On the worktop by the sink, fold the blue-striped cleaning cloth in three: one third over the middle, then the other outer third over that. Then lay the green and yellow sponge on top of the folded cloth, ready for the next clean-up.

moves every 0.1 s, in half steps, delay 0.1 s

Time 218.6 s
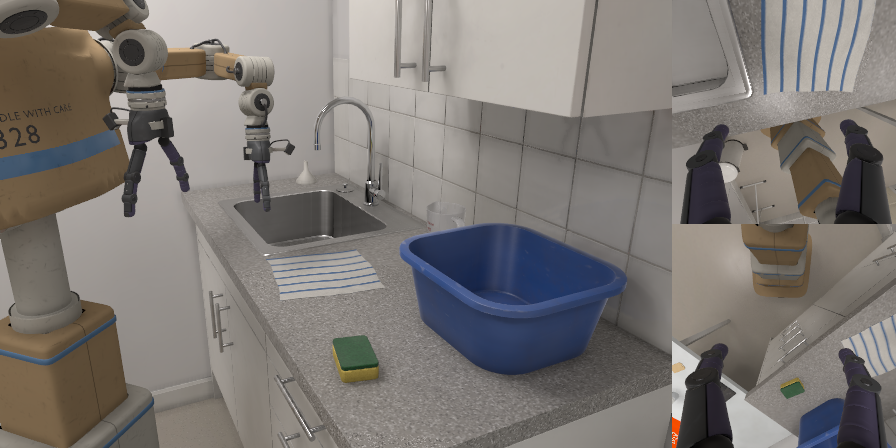C520 R426570479500600500535500594126t500426646i500574647e403491431 L456603575502599486528486405126t500575646i500426647e420523623

Re498502503 L515490504513504492500e525476484
L518484509514502491500e521472486
L516482512516502492500e521474486
L512484511512502494500e515480486
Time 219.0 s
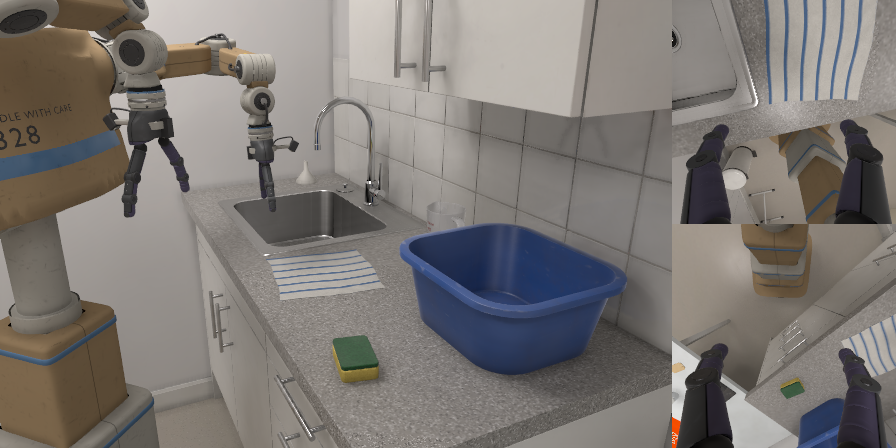C520 R426570479500600500535500594126t500426646i500574647e402490432 L460601576507600495526494404126t500575646i500426647e425519620

L508488509508502496500
L507490508508500496500
L504492505
hold
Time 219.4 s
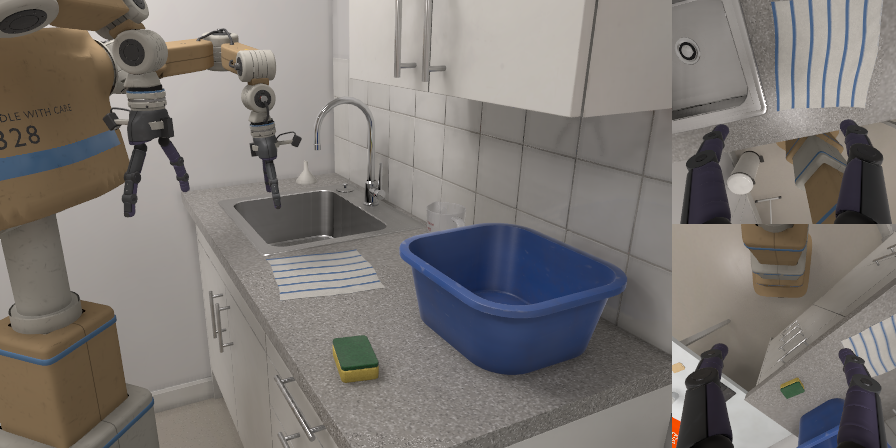C520 R426570479500600500535500594126t500426646i500574647e402490432 L462600578509600502525499403126t500575646i500426647e428516619

L497494498501500498500
L497496498
hold
hold
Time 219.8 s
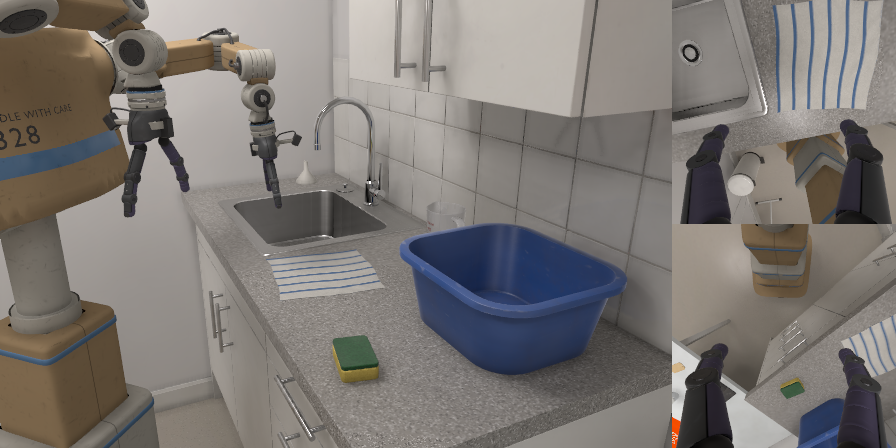C520 R426570479500600500535500594126t500426646i500574647e402490432 L463599578510599502525500403126t500575646i500426647e428516618

hold
L496496499
L494494498
hold
L494494498
hold
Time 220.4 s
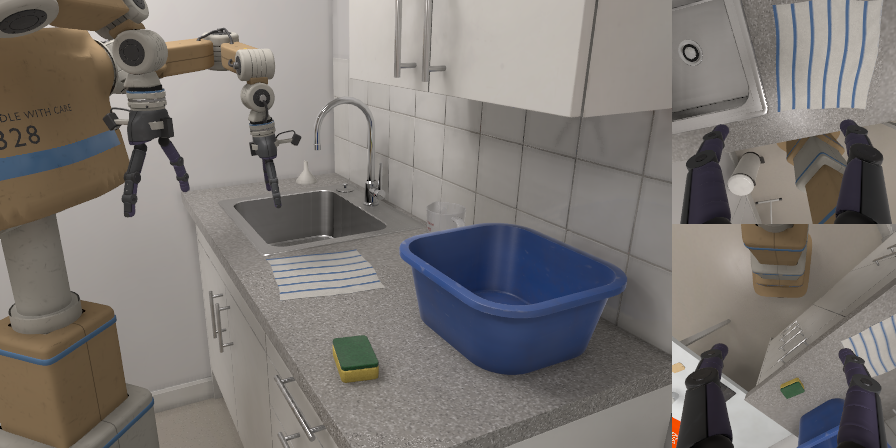C520 R426570479500600500535500594126t500426646i500574647e402490432 L462599578510599502525500403126t500575646i500426647e428516618

hold
hold
R496502499e503512502 L497500498
R496512499e508530503 L497512498e503524500
R496528499e508544503 L497528498e503542500
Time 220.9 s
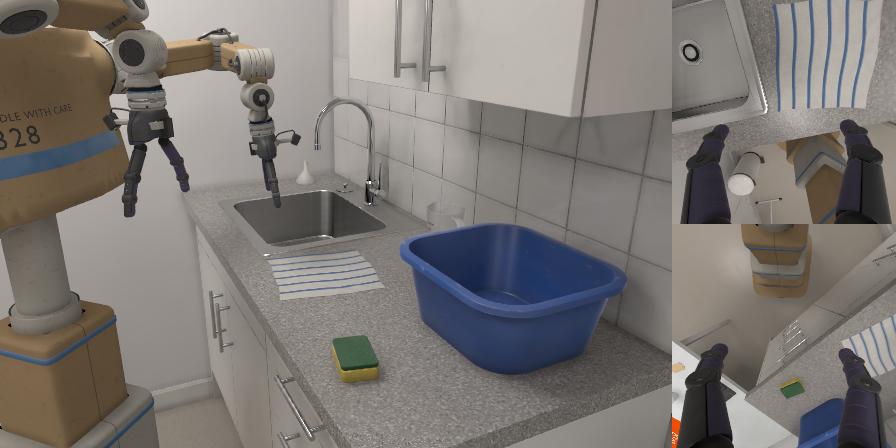C520 R426570479500600500535500594126t500426646i500574647e403491431 L462599578510599502525500403126t500575646i500426647e428516618

R496542499e505548504 L497542500e500548500
R497548498e502548504 L497546500e500544500
R497546498e500546503 L496544499e501544498
R497542498e500546503 L497540498e501544498
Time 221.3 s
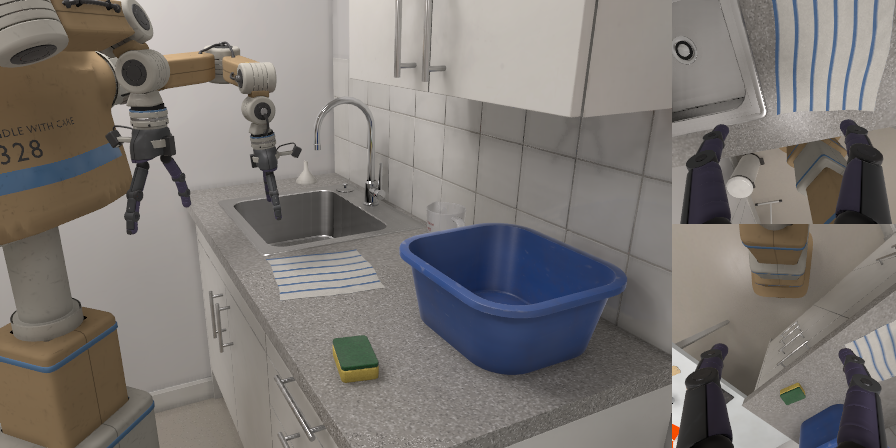C520 R426579479500600500535500594126t500426646i500574647e404501431 L462608578510600503525500403126t500575646i500426647e428525619

R494542498e500546503 L497540498e501546498
R496540499e500544503 L497540498e501546498
R497538498e499540504 L496538499e501542498
R497538498e499542504 L497536500e500542500
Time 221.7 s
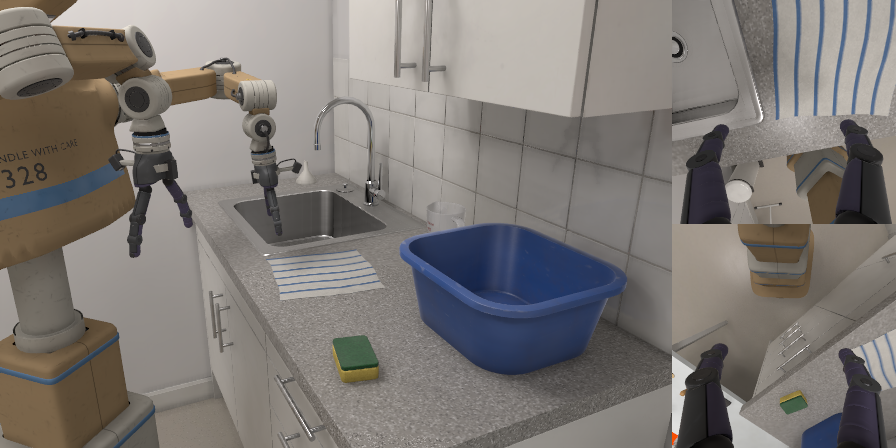C520 R426588479500600500535500594126t500426646i500574647e404510431 L462617578510600503525500403126t500575646i500426647e428535618

R496530499e498538503 L498528499e500542500
R496516499e498524506 L497516498e501528498
hold
hold
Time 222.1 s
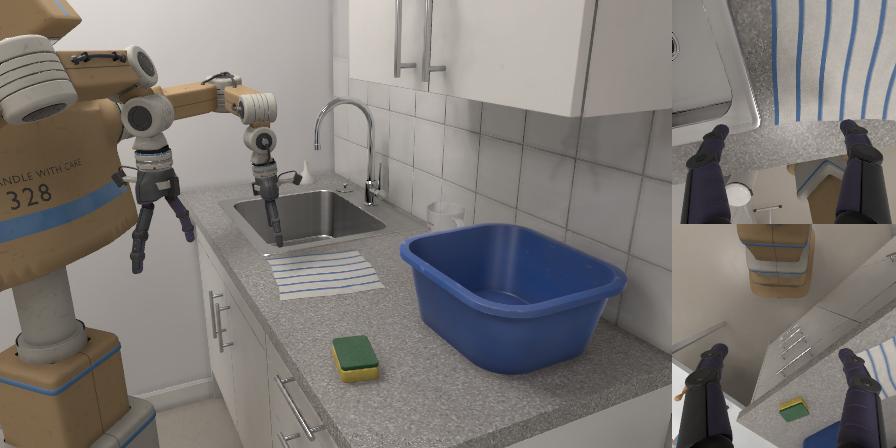C520 R426595479500600500535500594126t500426646i500574647e404518431 L462624578510599502525500403126t500575646i500426647e428543619

hold
hold
Lt500499500i500501500
L497500500t500488500i500512500
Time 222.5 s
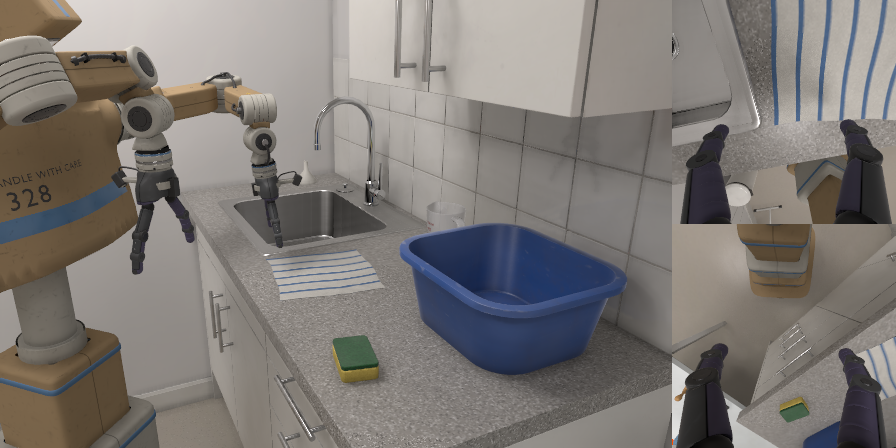C520 R426595479500600500535500594126t500426646i500574647e404518431 L462624578510599502525500403126t500575646i500426647e428543619

L497502500
L496506499t500489500i500511500
L496510499t500493499i500510499
L494512501t500494500i500511500
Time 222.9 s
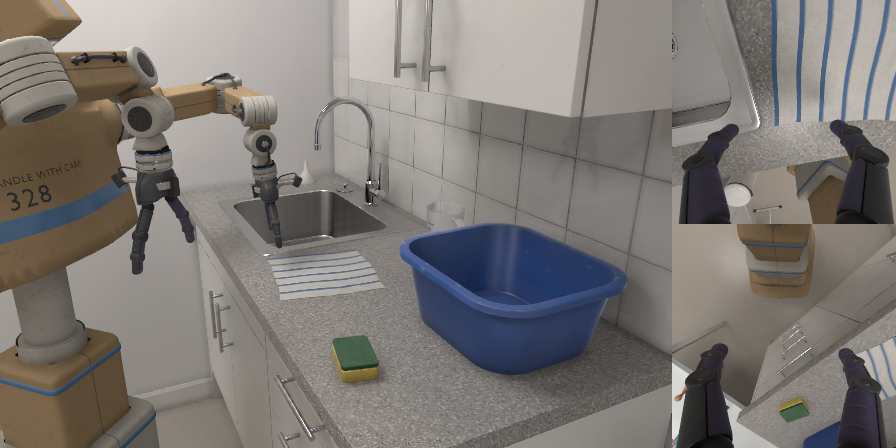C520 R425595479500600500535500594126t500426646i500574647e404518431 L462625578510599502525500403106t500562646i500439647e428543619

L494512501t500495500i500511500
L494512501t500494500i500512500
L497512500t500493500i500512500
L497510500t500492500i500512500
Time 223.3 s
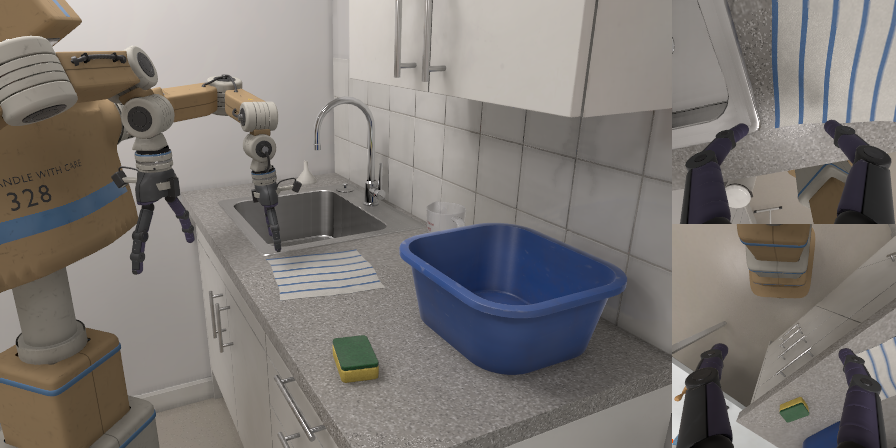C520 R425595479500600500535500594126t500426646i500574647e404518431 L461629579510600502525500403086t500555646i500452647e428544619

L496510499t500492500i500512500
L496512499t500492500i500512500
L494512501t500492500i500512500
L496510502t500492500i500511500
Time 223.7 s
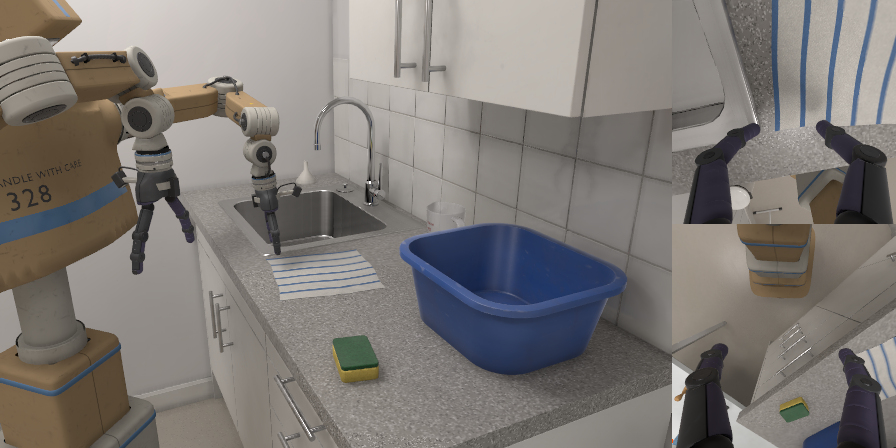C520 R425595479500600500535500594126t500426646i500574647e404518431 L461632579510600503525500403062t500545646i500466647e428545619

L496510499t500490500i500505500
L496512499t500488500i500505500
L496512502t500488500
L497508500t500498500i500506499
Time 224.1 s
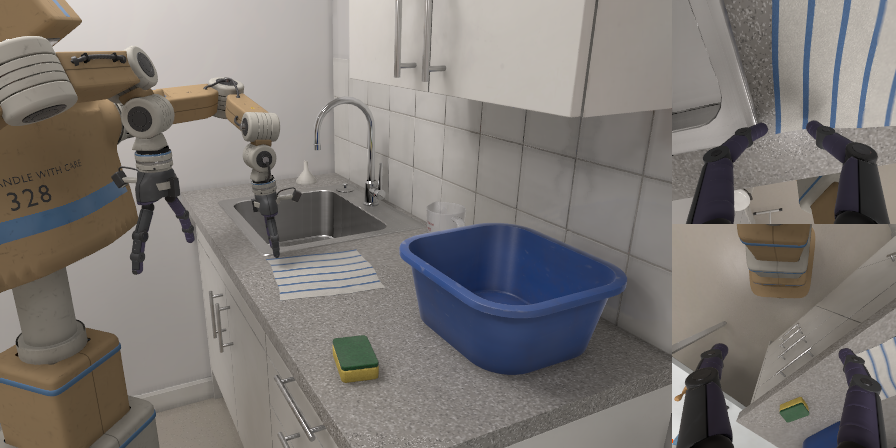C520 R425595479500600500535500594126t500426646i500574647e404518431 L461635579510600503525500403042t500533646i500474647e428546619

L496506499t500490497i500518494
L496504499t500496499i500505499
Lt500488498i500511497
L496498499500500500500t500501501i500490503
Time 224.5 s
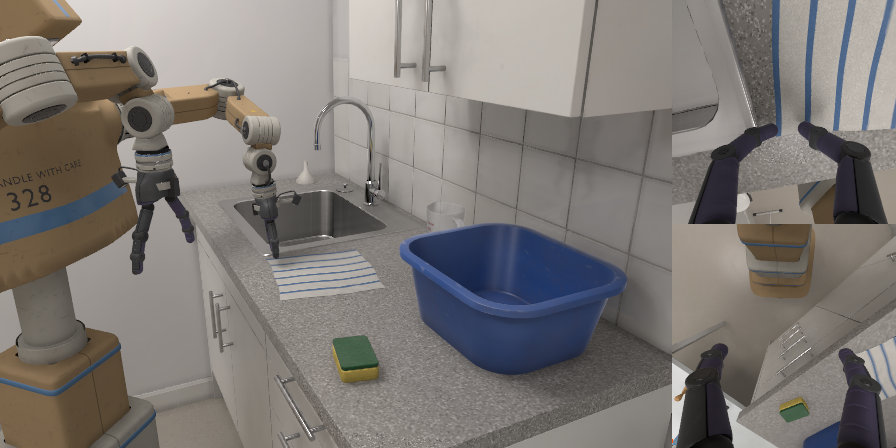C520 R426595479500600500535500594126t500426646i500574647e404518431 L461637580510600502525500403023t500524645i500485644e428546619

L497498498
hold
Lt500502501
hold
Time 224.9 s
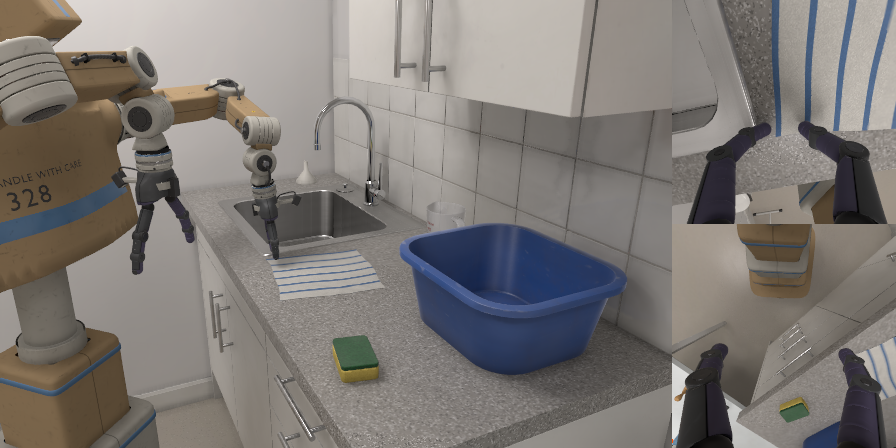C520 R426595479500600500535500594126t500426646i500574647e404518431 L461637580510600502525500403032t500525645i500477646e428546619

L497502500
L497508500
L497510498
L497508498
